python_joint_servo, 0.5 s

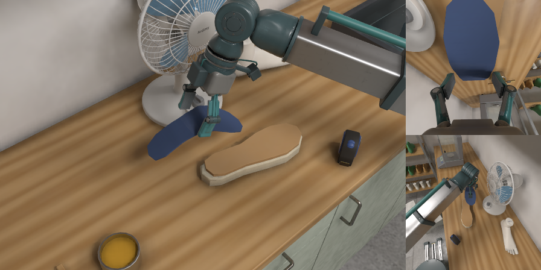R joints 59 102 151 162 16 -86 -45, 528 -664 162, 37 -8 -92, 21 98 0, 76. Torso joints 605. Base. Camera 921 -168 811, -43 -51 -74, -77 64 1
arm.servo_j([1.023, 1.777, 0.151, 0.162, 0.279, -1.503, -0.788])
arm.gripper.move(0.076)
torso.move(0.605)
base.move(0.000, 0.000, 0.000)

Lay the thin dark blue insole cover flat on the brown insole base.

arm.servo_j([1.117, 1.766, 0.097, 0.108, 0.307, -1.527, -0.899])
arm.gripper.move(0.071)
